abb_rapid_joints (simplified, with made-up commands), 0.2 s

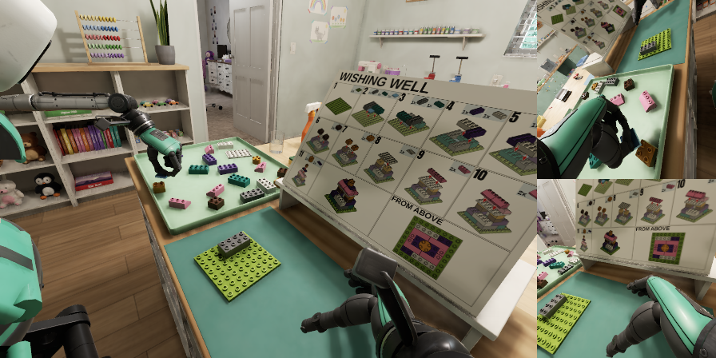R joints 91 108 -83 125 -51 32 -172, 463 -292 64, 0 70 -72, 100 0 0, 96, tips 15 -12 123, 21 106 124, 4 106 125, -13 107 122, -28 104 102. L joints 57 93 -38 127 107 -55 -26, 455 253 54, 1 0 -100, -56 83 -1, 0, tips 17 -39 106, 20 -51 108, 7 -44 65, -10 -42 58, -21 -41 52. Torso joints 105. Camera 222 -382 393, 63 62 -48, 72 -70 4
T_ROB_R: MoveAbsJ [90.7,107.9,-83.3,125.2,-51.2,32.5,-172.4], v10, fine, tool0;
T_ROB_R: g_MoveTo 96.0;
T_ROB_R: Set_thumb [15.0,-12.0,123.1];
T_ROB_R: Set_index [21.1,105.7,124.2];
T_ROB_R: Set_middle [4.0,106.2,125.3];
T_ROB_R: Set_ring [-12.5,106.7,121.6];
T_ROB_R: Set_little [-28.1,104.4,102.2];
T_ROB_L: MoveAbsJ [57.4,92.7,-37.7,127.0,107.2,-54.8,-25.6], v10, fine, tool0;
T_ROB_L: g_MoveTo 0.0;
T_ROB_L: Set_thumb [17.4,-39.4,106.2];
T_ROB_L: Set_index [19.5,-50.8,107.8];
T_ROB_L: Set_middle [6.7,-44.1,65.1];
T_ROB_L: Set_ring [-10.1,-42.3,57.5];
T_ROB_L: Set_little [-21.3,-41.2,52.1];
Set_torso [105.1];

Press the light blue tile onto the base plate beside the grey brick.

T_ROB_L: MoveAbsJ [57.5,87.7,-36.4,132.2,94.4,-55.3,-6.5], v200, fine, tool0;
T_ROB_L: Set_thumb [17.9,-42.5,104.2];
T_ROB_L: Set_index [20.4,-48.0,105.8];
T_ROB_L: Set_middle [6.7,-45.1,64.1];
T_ROB_L: Set_ring [-10.2,-42.4,57.4];
T_ROB_L: Set_little [-20.8,-40.5,52.7];
